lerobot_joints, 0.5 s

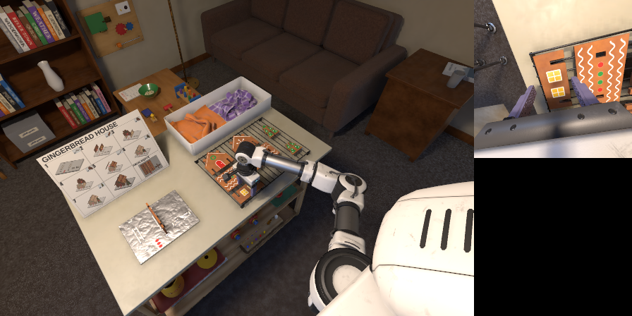R joints 64 75 -89 98 76 -94 -62, 741 -127 864, 0 0 -100, 99 10 0, 70. Torso joints 684. Base. Camera 241 237 1816, 53 -35 -77, -59 -81 -4
{"j1.pos": 64.2, "j2.pos": 75.3, "j3.pos": -88.6, "j4.pos": 98.5, "j5.pos": 75.8, "j6.pos": -93.7, "j7.pos": -62.2, "grip.pos": 64, "t1.pos": 684.4, "forward.pos": 0.0, "left.pos": 0.0, "turn_left.pos": 0.0}

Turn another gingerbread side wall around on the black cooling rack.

{"j1.pos": 63.7, "j2.pos": 73.8, "j3.pos": -89.9, "j4.pos": 96.9, "j5.pos": 74.0, "j6.pos": -92.2, "j7.pos": -62.7, "grip.pos": 64, "t1.pos": 684.4, "forward.pos": 0.0, "left.pos": -0.2, "turn_left.pos": 0.0}
